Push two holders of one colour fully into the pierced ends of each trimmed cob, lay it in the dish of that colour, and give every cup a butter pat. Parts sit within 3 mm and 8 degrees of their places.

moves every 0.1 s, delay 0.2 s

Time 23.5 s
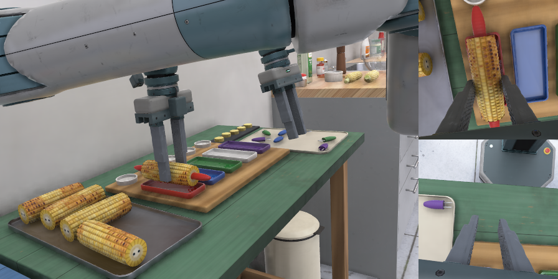C516 R550570481519597482429501429034e604492546 L475574440500600499557501582044e446505360

R533506535501564499500e591504483
R533506535501564499500
R533506537500564500500
R533506538500564500500
R533505539500562500500
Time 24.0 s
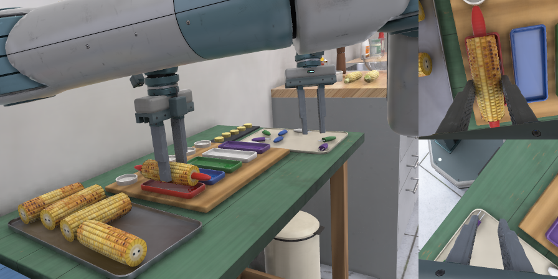C516 R564573498496597474402501519034e647495543 L475574440500600499557501582044e446505360

R530505535500555500500
R523504527501542500500
R515502517501528500500
R507500508501514499500
hold
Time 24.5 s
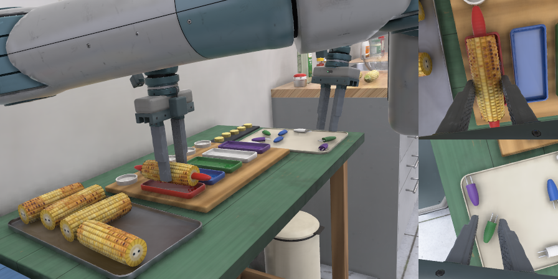C516 R577576515477596486452501588034e676495530 L475574440500600499557501582044e446505360

R501499500500501500500
hold
R501499498500500500500
L501499498
L501502498
